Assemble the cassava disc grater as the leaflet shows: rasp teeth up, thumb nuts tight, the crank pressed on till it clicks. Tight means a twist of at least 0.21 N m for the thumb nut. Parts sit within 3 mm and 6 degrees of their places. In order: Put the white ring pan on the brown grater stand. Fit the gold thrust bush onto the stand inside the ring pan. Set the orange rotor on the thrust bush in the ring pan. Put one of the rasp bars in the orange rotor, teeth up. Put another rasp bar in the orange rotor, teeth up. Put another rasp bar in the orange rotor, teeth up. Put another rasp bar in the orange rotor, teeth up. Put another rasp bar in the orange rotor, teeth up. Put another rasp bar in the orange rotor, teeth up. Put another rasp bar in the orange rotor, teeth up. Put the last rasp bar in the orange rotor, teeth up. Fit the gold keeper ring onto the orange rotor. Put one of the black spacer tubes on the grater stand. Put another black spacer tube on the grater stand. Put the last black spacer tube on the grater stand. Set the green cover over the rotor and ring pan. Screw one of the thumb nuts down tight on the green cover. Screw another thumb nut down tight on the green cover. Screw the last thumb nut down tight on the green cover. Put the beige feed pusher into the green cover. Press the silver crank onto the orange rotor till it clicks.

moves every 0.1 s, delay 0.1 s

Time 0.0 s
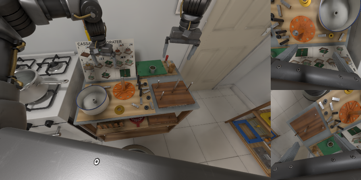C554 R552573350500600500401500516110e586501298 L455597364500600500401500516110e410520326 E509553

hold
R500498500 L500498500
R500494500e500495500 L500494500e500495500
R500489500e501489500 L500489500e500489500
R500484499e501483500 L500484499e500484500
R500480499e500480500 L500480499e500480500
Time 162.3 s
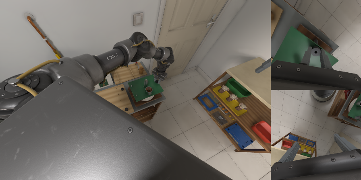C560 R632571300500600500415500553110e625493238 L548671367500600500559500419027e501568341 E532559

L499501500500552500500e500501500
L499501500500552500500e499504500
L500501500500553500500e501503499
L500501500500553500500e502502499
L500501500500553500500e501502499
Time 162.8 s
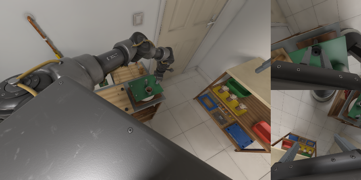C560 R632571300500600500415500553110e625493238 L548671367500600500465500406027e502568340 E532559

L500501500500552500500
L500501500500548500500
L500501500500530500500
L500501500500511500500
hold
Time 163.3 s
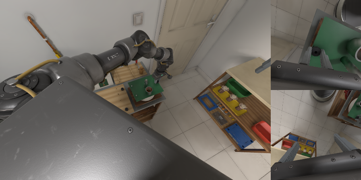C560 R632571300500600500415500553110e625493238 L548671367500600500414500448027e503566341 E532559

hold
L499501500500500500515
L500501500500500500512
hold
hold
L500500500500496500500
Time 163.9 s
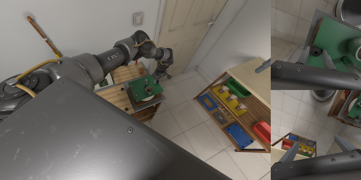C560 R632571300500600500415500553110e625493238 L548672367500600500414500449039e503566340 E532559

L500500500500476500500
L500500500500455500500
L499499501500446500500
L500500500500445500500
L500500500500445500500
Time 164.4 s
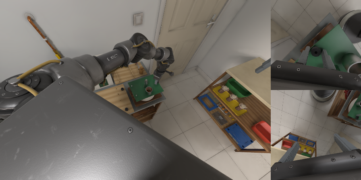C560 R632571300500600500415500553110e625493238 L548671367500600500463500407039e501571340 E532559

L500500499500444500500
L500500500500445500500
L499500500500444500500
L500500500500444500500
L500500500500445501500
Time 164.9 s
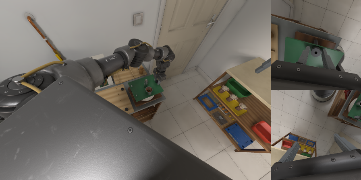C560 R632571300500600500415500553110e625493238 L548671367500600500563500422039e501576339 E532559

L500500500500445500500
L500500499500445500500
L500500500500445500500
L500500500500446500500
L499500500500445500500
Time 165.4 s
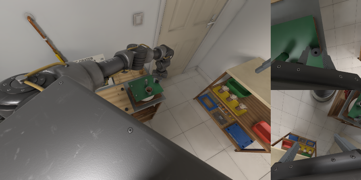C560 R632571300500600500415500553110e625493238 L548672367500600500599500515039e501579337 E532559

L499499500500444500500
L500500500500444500500
L500500499500445500500
L500500499500445500500
L499500500500445500500
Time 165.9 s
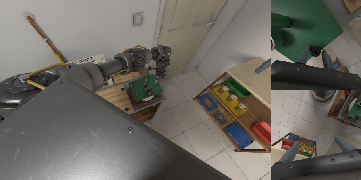C560 R632571300500600500415500553110e625493238 L548671367500600500536500593039e499582337 E532559

L500500500500445500500
L500500500500444500500
L500500500500445500500
L500500500500449500479
L500499500500469500500
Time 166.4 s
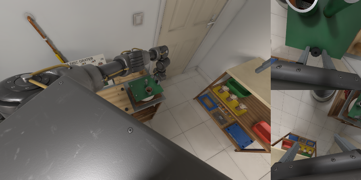C560 R632571300500600500415500553110e625493238 L548672367500600500438500579039e498585336 E532559

L500500500500488500500
L500500500
L500500500500504500500
L500500500500524500500
L500500500500544500500
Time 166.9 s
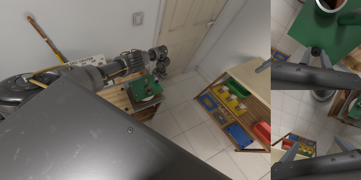C560 R632571300500600500415500553110e625493238 L548671367500600500429500570029e499585336 E532559

L500500500500553500500
L500500500500555500500
L500500500500555500500
L500500500500555500500
L500500500500555500500
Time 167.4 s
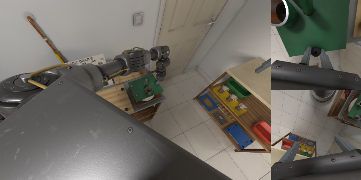C560 R632571300500600500415500553110e625493238 L548672367500600500520500598029e500582336 E532559

L500500500500555500500
L500500500500555500500
L500500500500555500500
L500500500500555500500
L500500500500555500500
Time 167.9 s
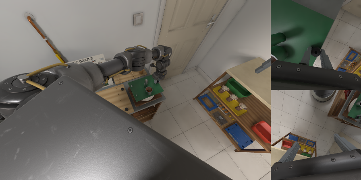C560 R632571300500600500415500553110e625493238 L548672367500600500595500533029e501580337 E532559

L500501500500555500500
L500501500500554500500
L500501500500555500500
L500500500500554500500
L500500500500555500500
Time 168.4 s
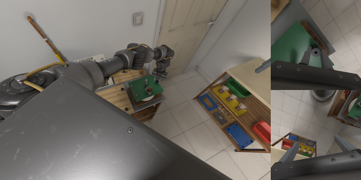C560 R632571300500600500415500553110e625493238 L548672367500600500576500435029e501577338 E532559

L500500500500555500500
L500500500500555500500
L500500500500555500500
L500500500501555500500
L500500500500554500500
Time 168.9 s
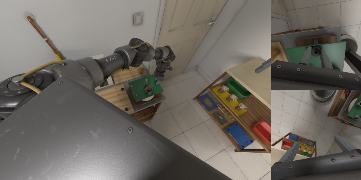C560 R632571300500600500415500553110e625493238 L548672367500600500483500401029e501572340 E532559

L500500500500555500500
L500500500500555500500
L500500500500554500500
L500500500500551500500
L500500500500532500500
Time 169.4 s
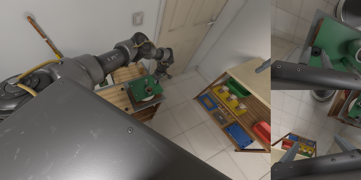C560 R632571300500600500415500553110e625493238 L548672367500600500407500463029e503566340 E532559

hold
hold
hold
L500500500500500500514
L500500500500500500510
hold
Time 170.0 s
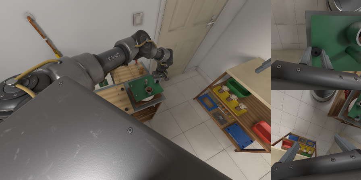C560 R632571300500600500415500553110e625493238 L548672367500600500402500482030e503566340 E532559

hold
L500500500500487500500
L500500500500464500500
L499500500500448500500
L499500501501443500500
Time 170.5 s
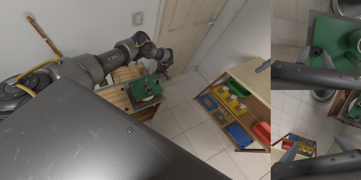C560 R632571300500600500415500553110e625493238 L548672367500600500414500449039e502568340 E532559

L499500500501442500500
L500500499500442500500
L500500500500442500500
L500500500500444500500
L499500500500443500500
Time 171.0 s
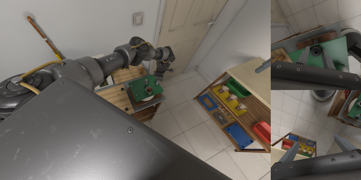C560 R632571300500600500415500553110e625493238 L548672367500600500506500400039e501574339 E532559

L500500500500442500500
L500500500500442500500
L500500500500443500500
L499500500500443500500
L500500500500443500500
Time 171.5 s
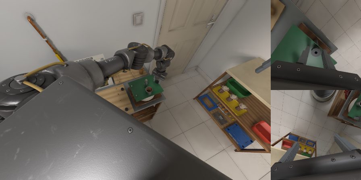C560 R632571300500600500415500553110e625493238 L548672367500600500591500459039e501578337 E532559

L500500500500443500500
L500500499500443500500
L500499500500443500500
L500500500500442500500
L500500500500442501500
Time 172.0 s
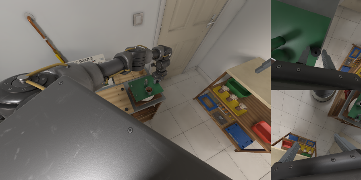C560 R632571300500600500415500553110e625493238 L548672367500600500579500561039e500581337 E532559

L500500500500443500500
L500500499500443500500
L499500499500442500500
L500499500500443500500
L500500500500442500500
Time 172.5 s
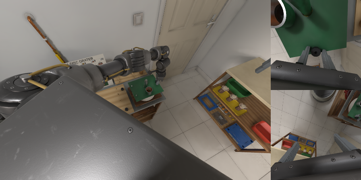C560 R632571300500600500415500553110e625493238 L548672367500600500482500598039e499584336 E532559

L500500500500442500500
L500500500500443500500
L500500500500456500479
L500500500500479500500
L500500500
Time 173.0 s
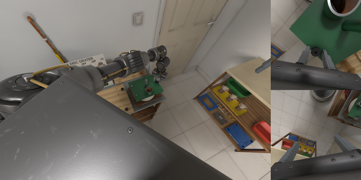C560 R632571300500600500415500553110e625493238 L548672367500600500410500544037e498586336 E532559

hold
hold
hold
L499500500500513500500
L499500500500537500500
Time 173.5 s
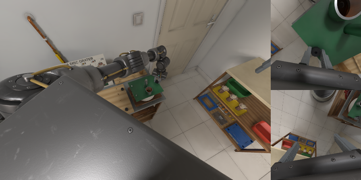C560 R632571300500600500415500553110e625493238 L548672367500600500413500549029e498586336 E532559

L499500500500553500500
L499500500500558500500
L499500500500558500500
L499500500500558500500
L499500500500558500500
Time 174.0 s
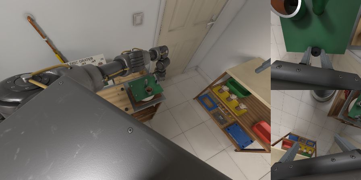C560 R632571300500600500415500553110e625493238 L548672367500600500499500600029e499584336 E532559

L499500500500559500500
L499500500500557500500
L499500500500557500500
L499500500500558500500
L499500501500558500500
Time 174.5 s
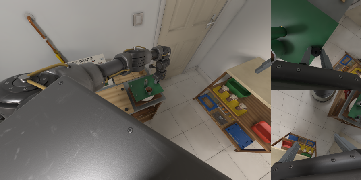C560 R632571300500600500415500553110e625493238 L548672367500600500589500546029e500581337 E532559

L500500501500558500500
L500500501500558500500
L500500501501557500500
L500500501501558500500e499491505
L500500501500558500500
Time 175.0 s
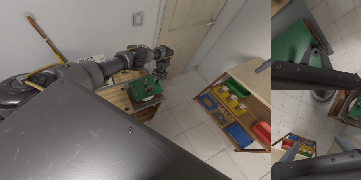C560 R632571300500600500415500553110e625493238 L548672367500600500582500443029e501578338 E532559

L500500501500558500500
L500500501501558500500
L500500500501558500500
L500500500500558500500
L500500500500558500500
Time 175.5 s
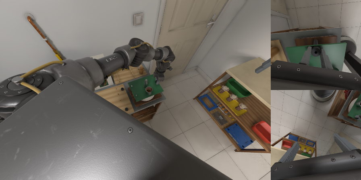C560 R632571300500600500415500553110e625493238 L548672367500600500486500401029e502573339 E532559

L500500500500557500500
L500500500500558500500
L500500500500557500500
L500500500500558500500
L500500500500545500500
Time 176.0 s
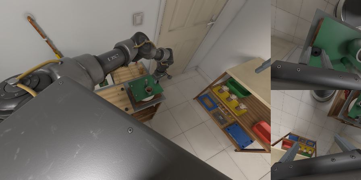C560 R632571300500600500415500553110e625493238 L548672367500600500406500466029e503566340 E532559

L500500500500522500500
hold
hold
L500500500500500500514
L500500500500500500510
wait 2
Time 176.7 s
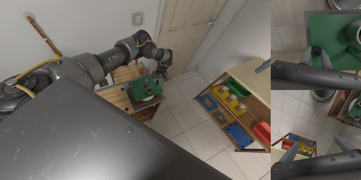C560 R632571300500600500415500553110e625493238 L548672367500600500401500485029e504565340 E532559

hold
hold
hold
hold
L500500500500496500500
L500500500500476500500
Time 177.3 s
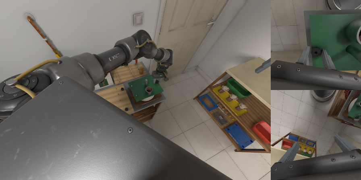C560 R632571300500600500415500553110e625493238 L548672367500600500401500485039e504565340 E532559

L500500500500454500500
L499500500500444500500
L499500500501442500500
L499500500501443500500
L500500499500443500500
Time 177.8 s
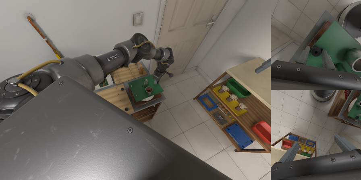C560 R632571300500600500415500553110e625493238 L548672367500600500450500413039e502571340 E532559

L500500500500442500500
L500500500500443500500
L499500500500443500500
L500500500500442500500
L500500500500443500500
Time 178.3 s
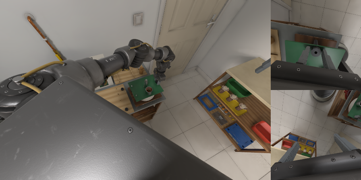C560 R632571300500600500415500553110e625493238 L548672367500600500553500415039e501576338 E532559

L500500500500442500500
L500500499500443500500
L500500499500443500500
L499500500500443500500
L499500500500442500500
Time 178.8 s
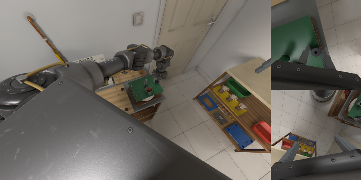C560 R632571300500600500415500553110e625493238 L548672367500600500600500508039e501580337 E532559

L500500500500443500500
L500500500500442500500
L500500500500443500500
L500500500500443500500
L500500499500442500500
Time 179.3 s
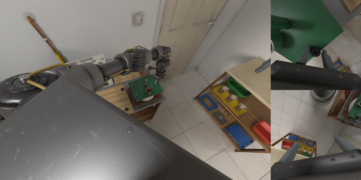C560 R632571300500600500415500553110e625493238 L548672367500600500540500592039e500583336 E532559

L500499499500442500500
L500500500500442500500
L500500500500443500500
L500500500500443500500
L500500500500446500479
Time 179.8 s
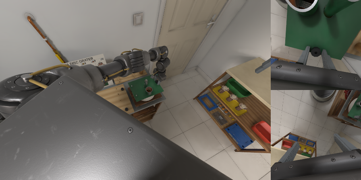C560 R632571300500600500415500553110e625493238 L548672367500600500437500578039e499585336 E532559

L499500500500466500500
L500500500500488500500
hold
hold
hold
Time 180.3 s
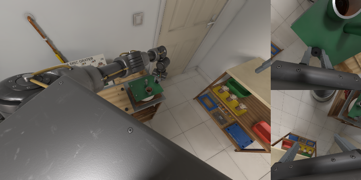C560 R632571300500600500415500553110e625493238 L548672367500600500411500546028e498586336 E532559

L500500500500504500500
L500500500500524500500
L500500500500546500500
L500500500500556500500
L500500500500559500500
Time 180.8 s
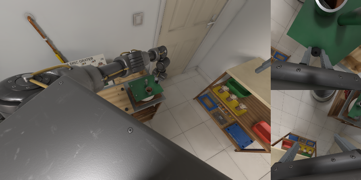C560 R632571300500600500415500553110e625493238 L548672367500600500441500581028e499585336 E532559

L500500500500558500500
L500500500500558500500
L500500500500557500500
L500500500500558500500
L500500500500559500500
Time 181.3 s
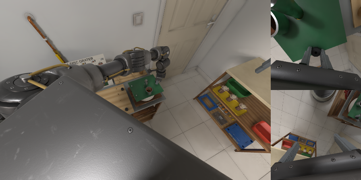C560 R632571300500600500415500553110e625493238 L548672367500600500545500589028e500582336 E532559

L500500500500558500500
L500500500500557500500
L500500500500558500500
L500500500501558500500
L500500500501557500500
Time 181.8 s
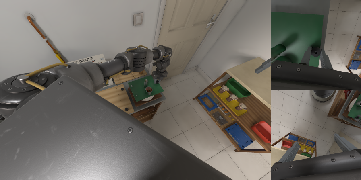C560 R632571300500600500415500553110e625493238 L548672367500600500600500500028e501580337 E532559

L500500500500557500500
L500500500500558500500
L500500500500558500500
L499500500500558500500
L499500500500557500500
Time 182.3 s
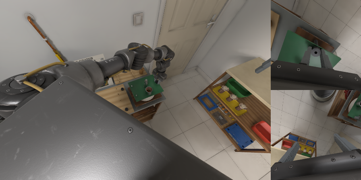C560 R632571300500600500415500553110e625493238 L548672367500600500546500411028e501576338 E532559

L499500500500557500500e501488505
L500500500500558500500
L500500500500558500500
L500500500501558500500
L500500500501558500500
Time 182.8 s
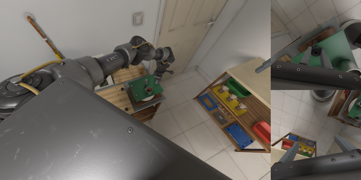C560 R632571300500600500415500553110e625493238 L548672367500600500443500418028e502570340 E532559

L500500500500557500500
L500500500500554500500
L499500500500533500500
L499500500500511500500
hold
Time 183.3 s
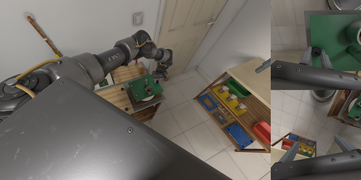C560 R632571300500600500415500553110e625493238 L548672367500600500401500488028e503565340 E532559

hold
L499500500500500500515
L500500500500500500511
hold
hold
L500500501500495500500
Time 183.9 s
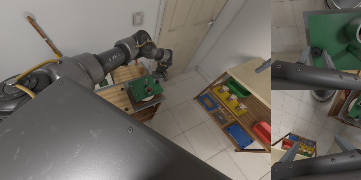C560 R632571300500600500415500553110e625493238 L548672367500600500401500489039e504565340 E532559

L500500501500475500500
L500500500500454500500
L499500500501445500500
L500500500501443500500
L500500500500442500500
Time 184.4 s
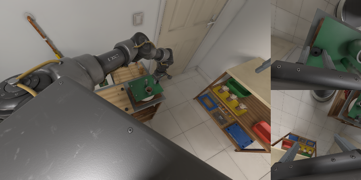C560 R632571300500600500415500553110e625493238 L548672367500600500430500429039e502570340 E532559

L500500500500442500500
L499500500500443500500
L500500499500442500500
L500500499500443500500
L500500500500443500500
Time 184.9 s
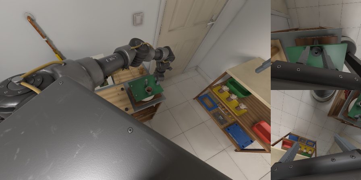C560 R632571300500600500415500553110e625493238 L548672367500600500531500405039e501576338 E532559

L499500500500443500500
L500500500500442500500
L500500500500442500500
L500500500500443500500
L500500500500442500500
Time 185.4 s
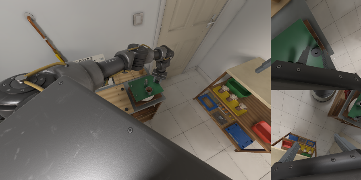C560 R632571300500600500415500553110e625493238 L548672367500600500599500483039e501579337 E532559

L500500500500443500500
L500499499500443500500
L499500499500443500500
L500500500500443500500
L500500500500442500500
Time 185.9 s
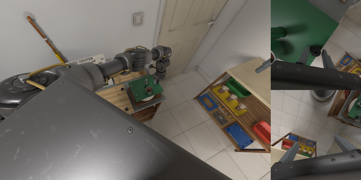C560 R632571300500600500415500553110e625493238 L548672367500600500561500580039e500582336 E532559

L500500500500443500500
L500500500500442500500
L500500500500443500500
L499500500500443500500
L499500500500443500500
